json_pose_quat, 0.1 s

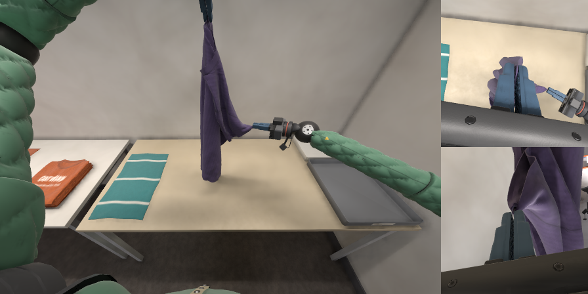R 744 -74 450, 33 93 -14, -94 33 0, 2. L 748 129 829, 57 0 -82, 0 -100 0, 4. Base. Camera 149 10 823, 75 10 -66, 13 -99 0
{"right": {"position": [0.744, -0.074, 0.450], "rotation": [0.535, -0.438, 0.616, 0.379], "gripper": 0.002}, "left": {"position": [0.748, 0.129, 0.829], "rotation": [0.001, -0.955, 0.000, -0.297], "gripper": 0.004}, "base": [0.000, 0.000, 0.000]}

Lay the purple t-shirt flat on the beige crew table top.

{"right": {"position": [0.743, -0.075, 0.450], "rotation": [0.534, -0.437, 0.616, 0.380], "gripper": 0.039}, "left": {"gripper": 0.002}}
